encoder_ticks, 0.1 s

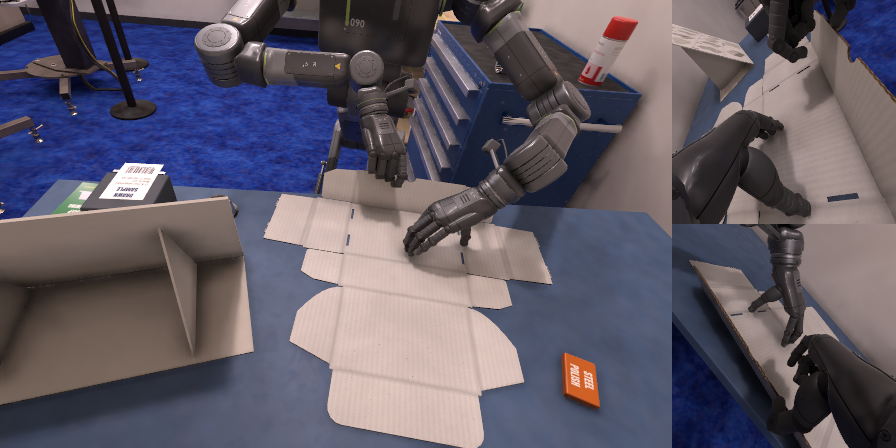R joints 69 13 -90 110 28 -73 67, 399 109 65, 11 7 -99, 82 56 13, 28, tips 16 17 106, 16 77 107, 6 43 74, -10 40 66, -22 39 60. L joints 44 45 -42 84 86 -68 -52, 497 233 14, 3 -2 -100, -33 94 -3, 96, tips 16 12 122, 21 -106 124, 3 -108 125, -13 -107 122, -28 -104 102. Torso joints 301. Base. Camera 1017 109 503, -72 -11 -69, -23 97 8
2838,2200,1027,3300,2364,1219,2813,28,16,17,106,16,77,107,6,43,74,-10,40,66,-22,39,60,2546,2564,1565,3009,3025,1271,1461,96,16,12,122,21,-106,124,3,-108,125,-13,-107,122,-28,-104,102,301,0,0,2048

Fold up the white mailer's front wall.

2852,2196,1042,3251,2391,1251,2779,25,15,19,105,16,78,108,6,43,74,-10,40,66,-21,39,60,2552,2552,1543,2994,3000,1258,1474,96,18,11,122,21,-106,124,3,-109,127,-13,-107,122,-28,-104,102,300,0,0,2048
